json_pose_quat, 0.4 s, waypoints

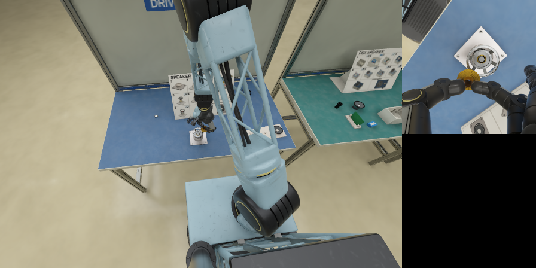R 538 103 115, -3 -2 -100, 76 65 -4, 9, tips 0 -18 158, 30 105 171, 0 14 161, -30 106 170. Base. Camera 7 195 917, 52 -7 -85, -13 -99 0
{"arm": {"position": [0.538, 0.103, 0.115], "rotation": [0.006, -0.420, -0.907, 0.016], "gripper": 0.009, "thumb": [0.000, -0.018, 0.158], "index": [0.030, 0.105, 0.171], "middle": [0.000, 0.014, 0.161], "ring": [-0.030, 0.106, 0.170]}, "base": [0.000, 0.000, 0.000]}

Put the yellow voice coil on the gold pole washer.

{"arm": {"position": [0.541, 0.142, 0.086], "rotation": [0.007, -0.419, -0.908, 0.014], "gripper": 0.000, "thumb": [0.000, -0.015, 0.157], "middle": [0.000, 0.009, 0.158], "ring": [-0.030, 0.106, 0.171]}}
